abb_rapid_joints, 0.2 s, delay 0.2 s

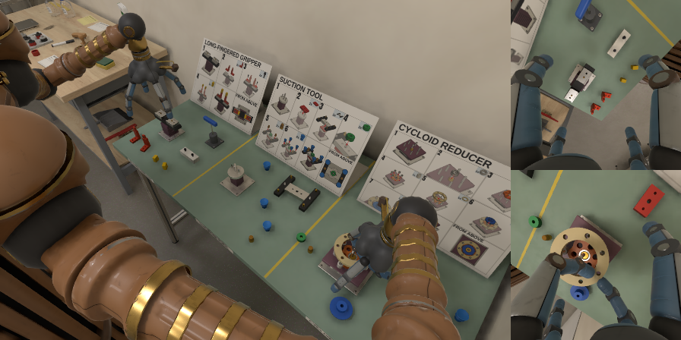R joints 71 90 -112 100 96 -62 115, 626 -450 91, 3 18 -98, 0 -98 -18, 14, tips 0 -16 163, 116 0 176, 0 17 163, -116 0 177. L joints -89 -61 99 133 73 -115 126, 449 446 214, 0 0 -100, 0 -100 0, 195, tips 0 110 179, 110 0 179, 0 -110 179, -110 0 179. Torso joints 427. Base. Camera 184 -621 900, 37 57 -73, 81 -59 -6
T_ROB_R: MoveAbsJ [71.1,90.0,-112.5,99.5,95.7,-61.5,115.1], vmax, fine, tool0;
T_ROB_R: g_MoveTo 13.6;
T_ROB_R: Set_thumb [0.0,-16.4,163.4];
T_ROB_R: Set_index [116.4,0.0,176.4];
T_ROB_R: Set_middle [0.2,16.8,162.9];
T_ROB_R: Set_ring [-116.0,0.3,176.5];
T_ROB_L: MoveAbsJ [-89.2,-61.2,98.6,132.8,72.8,-115.1,126.0], vmax, fine, tool0;
T_ROB_L: g_MoveTo 195.4;
T_ROB_L: Set_thumb [0.0,109.8,178.8];
T_ROB_L: Set_index [109.8,0.0,178.8];
T_ROB_L: Set_middle [0.0,-109.8,178.8];
T_ROB_L: Set_ring [-109.8,0.0,178.8];
Set_torso [426.6];
Set_base [0.0,0.0,0.0];

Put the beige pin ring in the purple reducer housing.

T_ROB_R: MoveAbsJ [72.3,88.3,-112.4,99.1,95.3,-60.0,113.4], vmax, fine, tool0;
T_ROB_R: g_MoveTo 0.4;
T_ROB_R: Set_thumb [0.0,-0.5,150.0];
T_ROB_R: Set_index [116.1,0.0,176.5];
T_ROB_R: Set_middle [0.2,-6.6,143.4];
T_ROB_R: Set_ring [-116.1,0.3,176.5];
Set_base [0.0,0.1,0.0];
